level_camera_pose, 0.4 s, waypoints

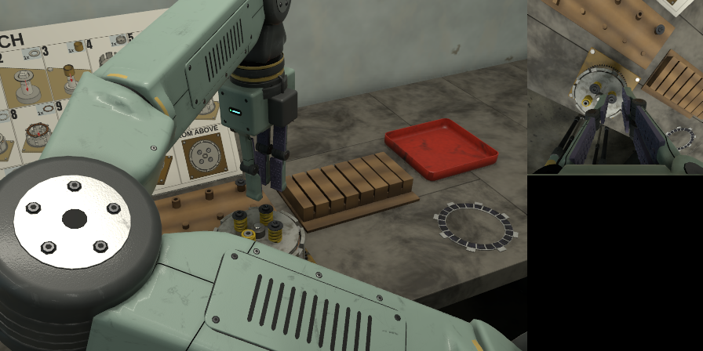R -12 402 569, 1 100 0, 60 -1 80, 22. Base. Camera 538, -1 57 82, 100 3 0
R497600392501600500560499580022 B500500500

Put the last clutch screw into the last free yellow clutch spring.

R494601404500600500530500595025
